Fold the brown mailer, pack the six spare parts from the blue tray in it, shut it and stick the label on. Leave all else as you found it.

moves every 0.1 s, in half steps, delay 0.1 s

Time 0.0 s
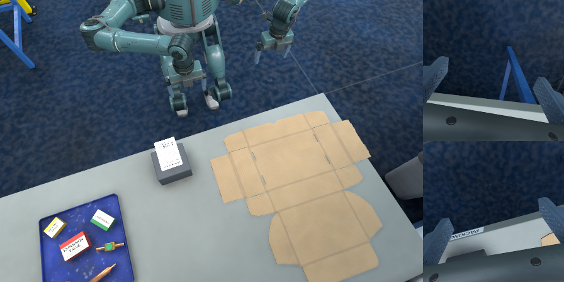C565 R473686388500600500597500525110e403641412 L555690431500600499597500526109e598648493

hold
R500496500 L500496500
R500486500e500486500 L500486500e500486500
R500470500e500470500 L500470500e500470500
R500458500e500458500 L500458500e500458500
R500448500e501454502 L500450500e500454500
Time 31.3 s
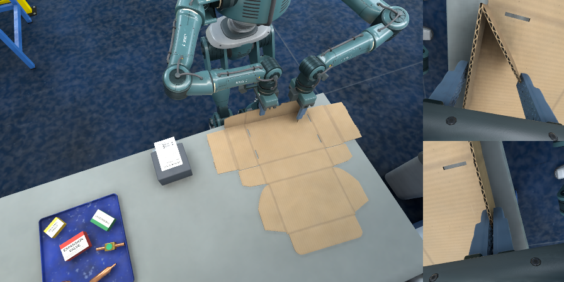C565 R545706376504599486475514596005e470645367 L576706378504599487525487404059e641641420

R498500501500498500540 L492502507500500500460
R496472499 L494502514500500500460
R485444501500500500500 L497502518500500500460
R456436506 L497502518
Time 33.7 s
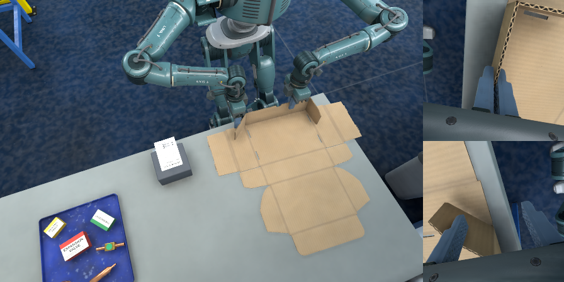C565 R518707369504599487475514596070e441641378 L574706384504599486526486405002e641641420

R563496486
R565498500
R561500518e561502474
R554500529500500500460e558504479
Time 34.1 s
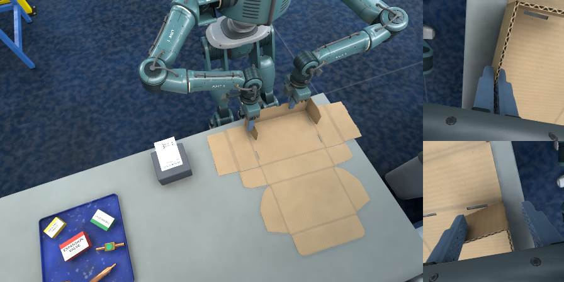C565 R531707367503599486475514596070e453643371 L574706384504599486526486404002e641641420

R537500524500500500460
R521502512500500500460
R510502505500500500460
R508502504500500500460
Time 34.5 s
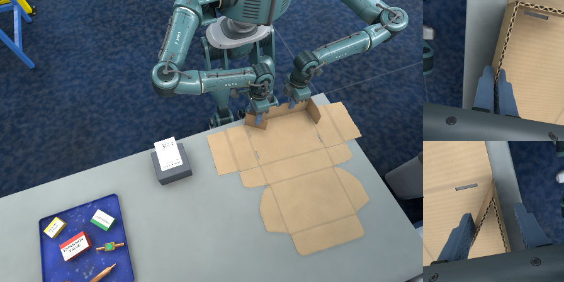C565 R537707371503599486475514596048e462643368 L574706384504599486526486404002e641641420

R508500504500500500464
R508500504
R505500503
R503500501
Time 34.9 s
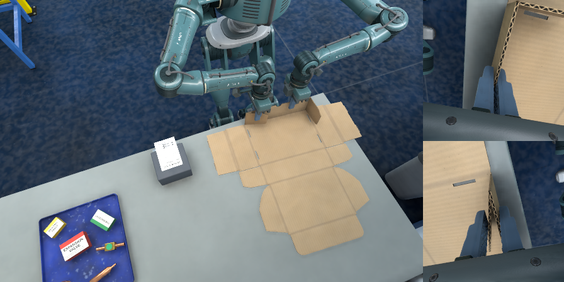C565 R539707372503599486475514596010e464644368 L574706384504599487526486404002e641641420

hold
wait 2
R501500497500500500520
hold
R502500499
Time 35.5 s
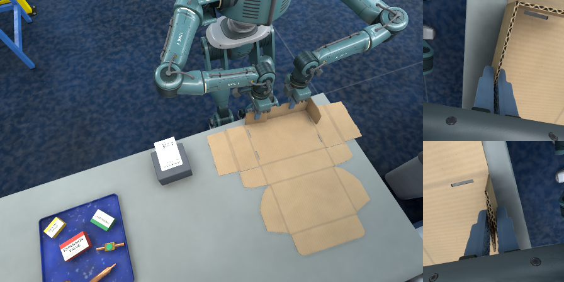C565 R539707372503599486475514596015e464644368 L574706384504599487526486404002e641641420

hold
hold
hold
R501498497499500498540
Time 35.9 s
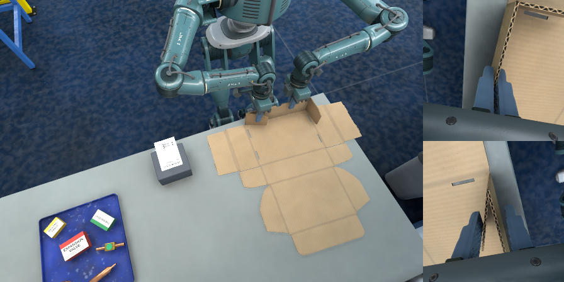C565 R539707372503599486475514596030e464644368 L574706384504599486526486404002e641641420

R502498493499498498500
R502496487 L498504501500502500522
R501492483
R497482484 L498492501
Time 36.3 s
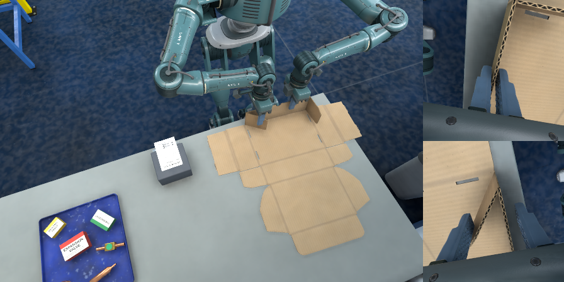C565 R540706370504599486474514596063e464643368 L574707384504599486525486404016e641641420

R491472486 L496474501
R491456486 L502452499500498500500
R493436483 L514434498
R490434470503510501460 L536430486501490502475
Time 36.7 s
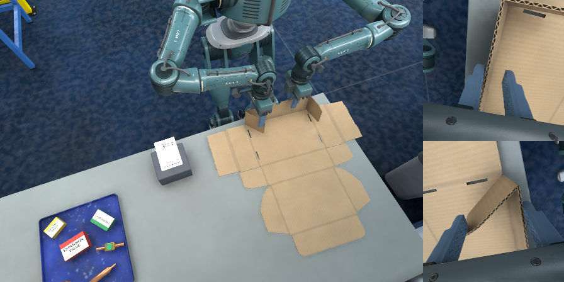C565 R538697367504599486474515596070e461639368 L575698384504599486526486404024e642637421

R485450448504528499460 L556442471503476503500
R477478428506548498460 L573466453503456503500
R471504417506562498460 L582496442504440505500
R470520415506570498460e490502503 L589518438504430505500
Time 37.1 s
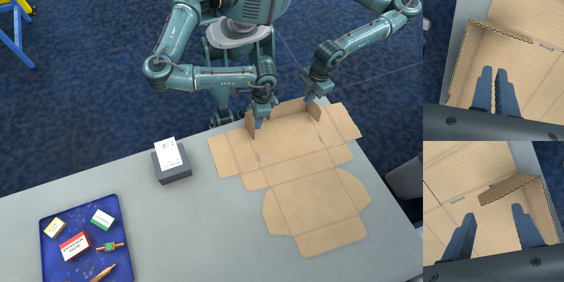C565 R533691353501599489505511599037e459636368 L589690375504599489552489416000e647634425

R470526413505572496463 L592528434504426505500
R469524411505572496500 L590528435504426505500e501510502
R469526411505572496500 L590526435504426505500e497506499
R469526411506572498500 L590526433502428506500
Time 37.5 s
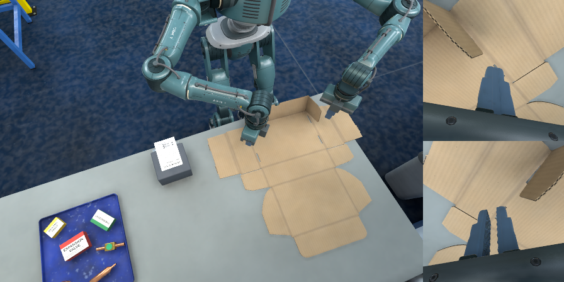C565 R527696335499600494555506583001e459638368 L608695361504600495589494454000e648636426

R469528411506572498500 L590528433501428504500
R470526415505572496500 L588528436503428503500
R472530419503572497500 L587528436504426505500
R476546432503560497500 L573544445499438504500
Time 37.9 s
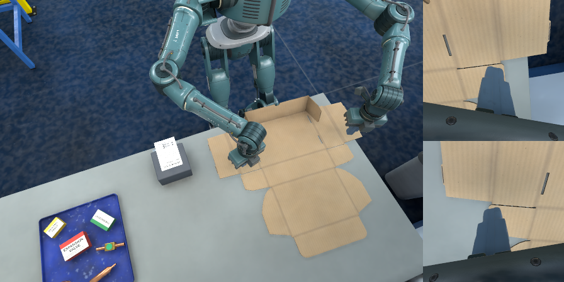C565 R520702317499600499590501544000e465641367 L627701348501600500600499506000e642639421

R483570449501540497500 L553572462496458501500
R490580470500520500500e535530499 L531582478493478498500
R498572486e528526502 L511574490493492498500
R501548497e515518501 L501550497495500497500
